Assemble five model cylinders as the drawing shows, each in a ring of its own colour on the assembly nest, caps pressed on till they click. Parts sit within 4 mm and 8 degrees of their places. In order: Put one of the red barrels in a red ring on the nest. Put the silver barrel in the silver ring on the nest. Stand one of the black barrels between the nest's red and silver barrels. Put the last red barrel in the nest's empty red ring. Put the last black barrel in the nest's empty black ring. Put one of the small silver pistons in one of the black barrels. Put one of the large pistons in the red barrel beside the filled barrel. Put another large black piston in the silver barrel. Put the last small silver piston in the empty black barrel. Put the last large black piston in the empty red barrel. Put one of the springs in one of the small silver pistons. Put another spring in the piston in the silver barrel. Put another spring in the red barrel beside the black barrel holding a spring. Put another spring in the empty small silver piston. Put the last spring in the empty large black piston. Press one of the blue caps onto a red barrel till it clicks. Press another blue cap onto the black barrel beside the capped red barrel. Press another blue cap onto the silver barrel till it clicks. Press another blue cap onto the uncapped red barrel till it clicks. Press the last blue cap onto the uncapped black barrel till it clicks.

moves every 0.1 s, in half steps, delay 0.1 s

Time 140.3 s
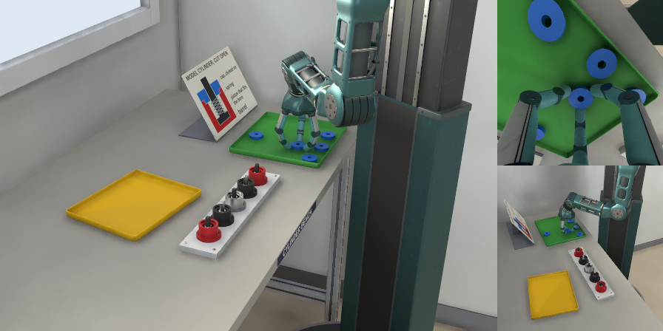C526 R532685653500600500479500402037t500475653i524514653m477513653e552627575

Rt500508497i490494496m510494496
Rt500516493i480489490m520489490
Rt500522489i473485484m527485484
R501498499i475485485
R501480499t500520490
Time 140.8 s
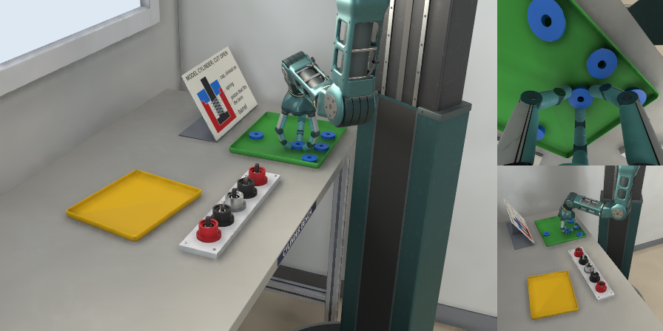C526 R532686653500600500479500402033t500476652i522513652m478512652e552627575

R497462497m525486486
R489454483
R480458463
R469462441
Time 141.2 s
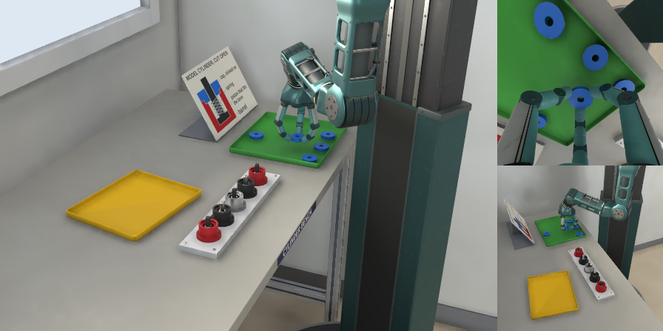C526 R531678651500600500479500402033t500477651i522513651m478512652e552627574

R462464422
R456468414
R453472408
R452476407
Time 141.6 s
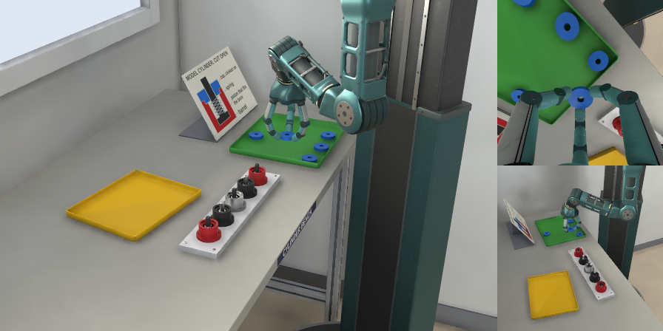C526 R523671635500600500479500402033t500477651i522513651m478512652e557627566

R452478407
R450484405
R449488407
R454496415
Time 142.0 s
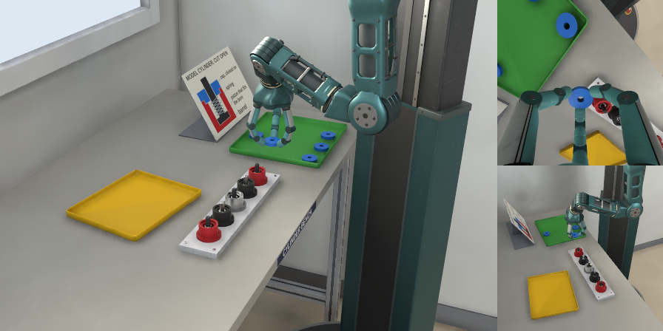C526 R512667615500600501479501402033t500477651i522513651m478512652e563626565

R460502427
R472510446
R480516463
R489512483
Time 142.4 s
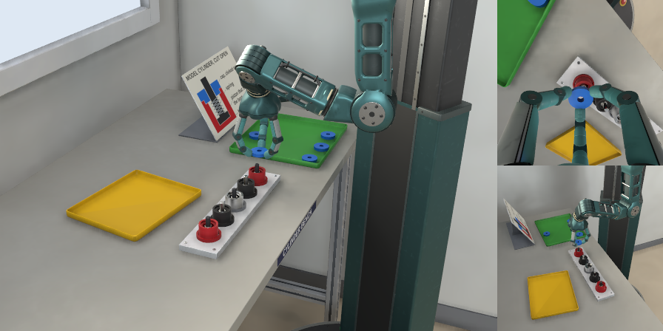C526 R505667602500600500479500402033t500477651i522513651m478512652e564626569

hold
hold
R500500500
R500502500
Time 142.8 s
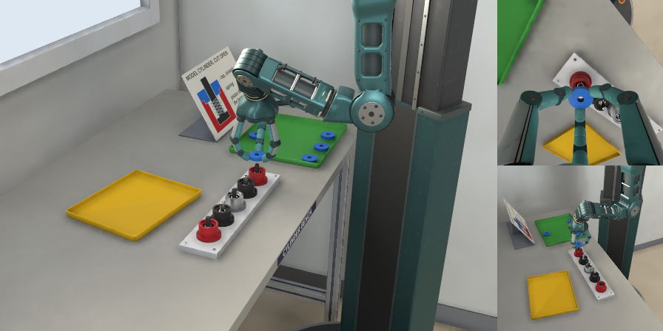C526 R504668601500600500479500402033t500477651i522513651m478512652e563626570

R500510500
R501518499
R501524499
R500528500
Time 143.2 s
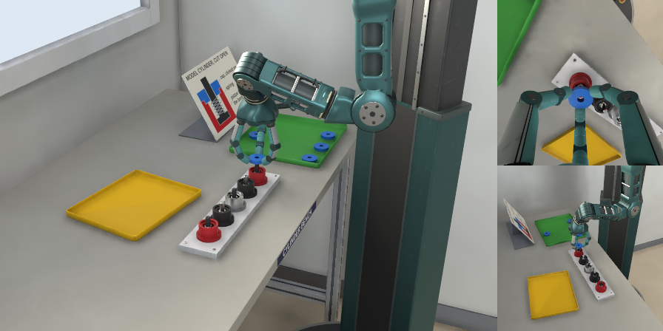C526 R504671600500600500479500402033t500477651i522513651m478512652e564626570

R500526500
R500522500
R500512500
hold
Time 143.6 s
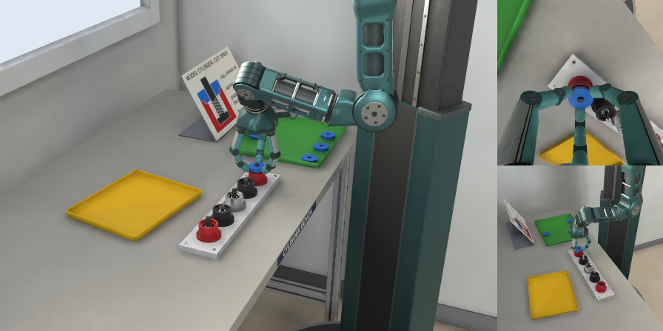C526 R504676600500600499479499402033t500477651i522513651m478512652e565626570

hold
R500510500
R500520500
R501522499
R501522499
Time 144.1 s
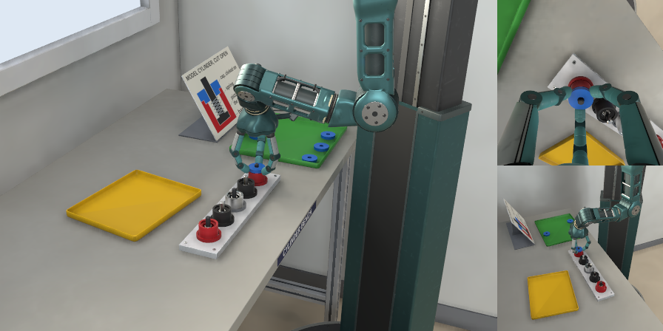C526 R504677601499600500479500402032t500477651i522513651m479512651e565626570

R500522500
R500520500
R500510500
R500500500
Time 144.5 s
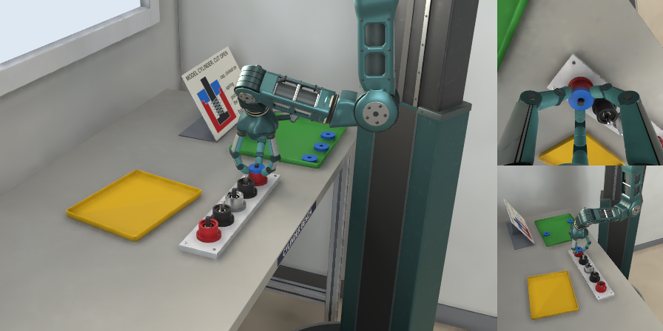C526 R504677600499600500479500402032t500477651i522513650m479512651e565626570

R500494500
R500490500
hold
hold
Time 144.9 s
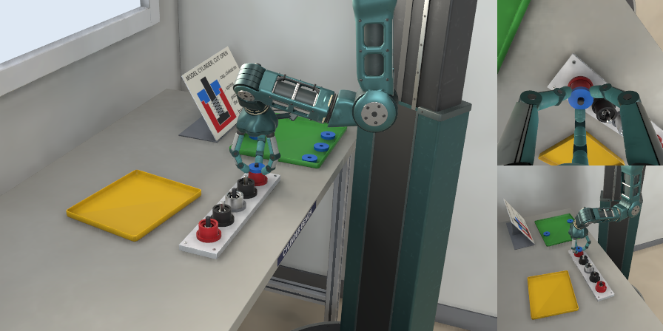C526 R504676600500600499479499402032t500477651i522513651m479512651e565626570

hold
hold
R500504500
R500508500
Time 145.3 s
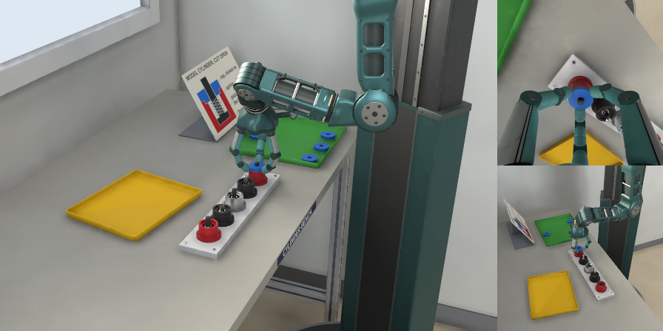C526 R504676600500600500479500402032t500477651i522513651m479512651e565626570

R500508500
hold
hold
R500500500t500515494i481489491m519489490
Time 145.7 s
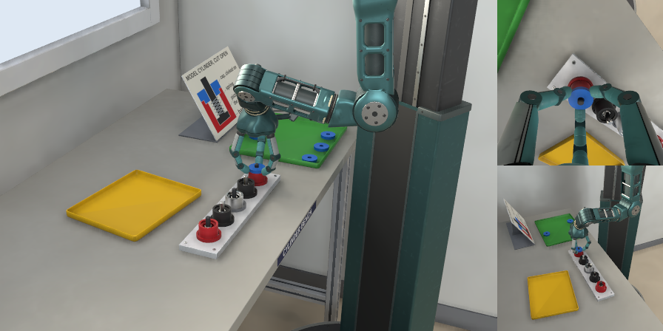C526 R504677600500600500479500402032t500477651i522513651m479512651e565626570

R500498500t500505498i493496497m507496497
Rt500499500i501500500m499500500
Rt500499500
Rt500499500i501501500m499501500
Rt500498500i501501500m499501500
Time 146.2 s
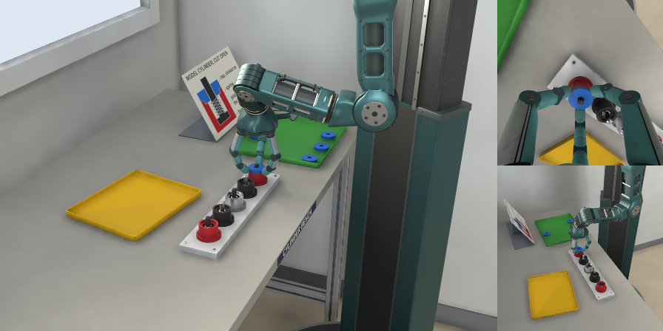C526 R504677600500600500479500402037t500474652i524514651m477513652e565626570

Rt500497500i503502500m497502500
hold
R500498500t500497500i502501500
R500484500t500497500m498501500
R500466500t500497501i501501501
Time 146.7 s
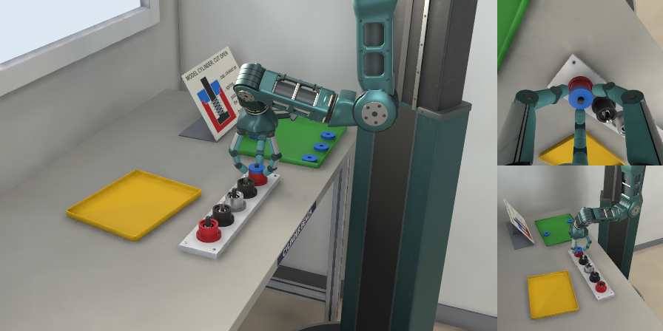C526 R504676600500600500479499402044t500471652i527515651m474515652e565626570

R499460516500498500500m498501501
R499466535500496500500t500498501
R500476562500492500500t500499500
R499484583501488499500i501500500
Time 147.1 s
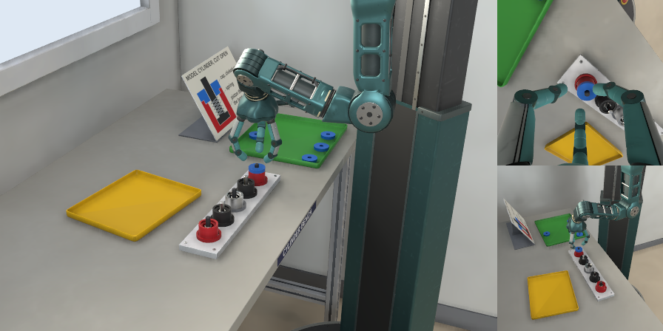C526 R504669605500600499481499402048t500468653i528516652m472516653e563626569

R500494596501486499500
R500502602501484499500
R500506605501484501500
R498510605501484501500
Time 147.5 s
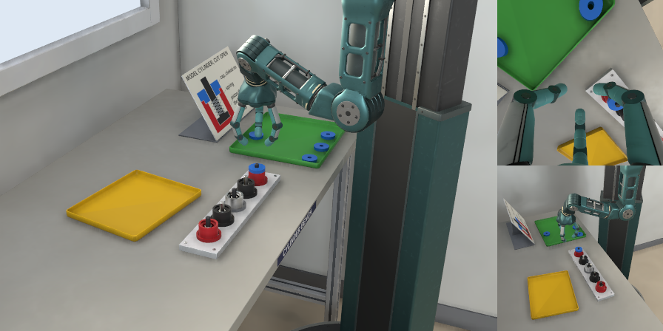C526 R505668625500600499491499400049t500467652i528516652m472516653e556627570

R498512605503486500500
R499516603503486500500
R499518603503484500500
R499522600501484501500
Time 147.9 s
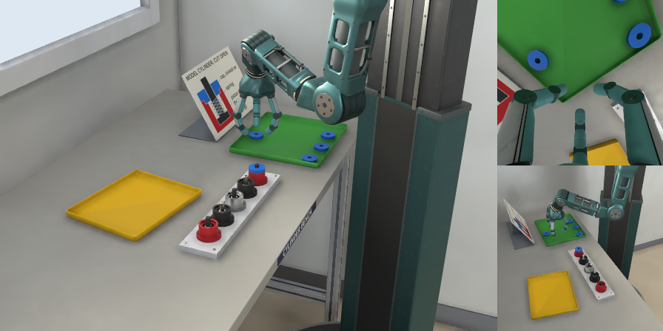C526 R505671647500600499502499400049t500467652i528516652m472516653e547627579

R499524592501486501500
R499526578501488501500
R497526559503492500500
R497524540503494500500
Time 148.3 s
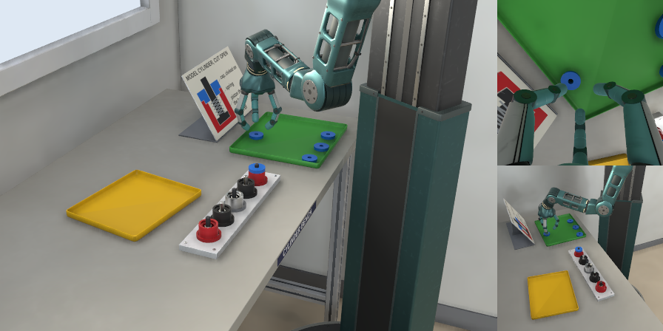C526 R505676665500600499511499401049t500467652i528516652m472516653e541624591

R500516520
R500508506
hold
R499500499500500500500
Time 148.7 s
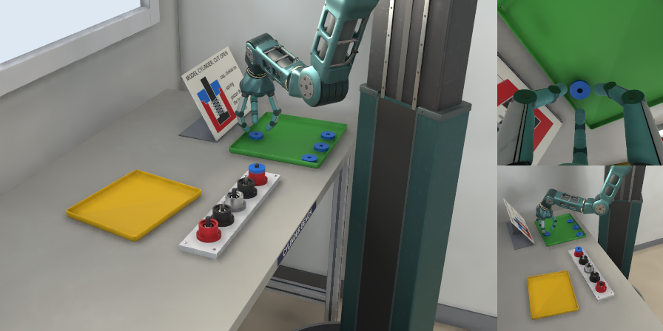C526 R505679669500600500513500401049t500467652i528516652m472516653e540623594

hold
R500512500
R500528500
R500534500
R499528499
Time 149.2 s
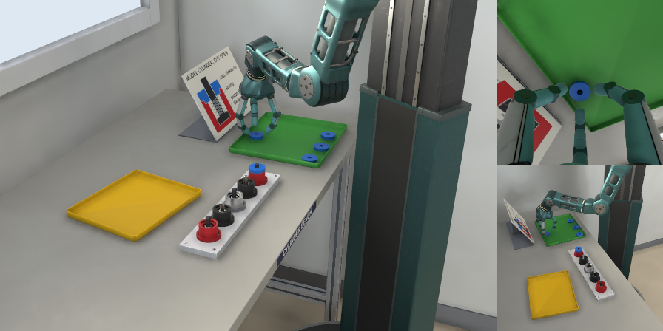C526 R505681669500600500513500401049t500467652i528516652m472516653e540623594

R500516500
R501508499
hold
hold
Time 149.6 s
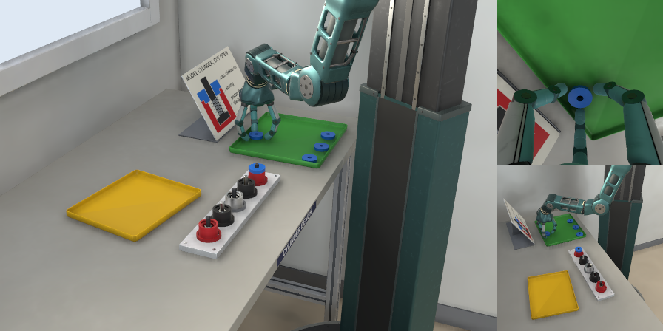C526 R505685669500600500513500401049t500467652i528516652m472516653e540623595

R500502500t500504500i497498500m504498500
Rt500505500i496498500m505497500
Rt500505500
Rt500505500i496498500m505497500
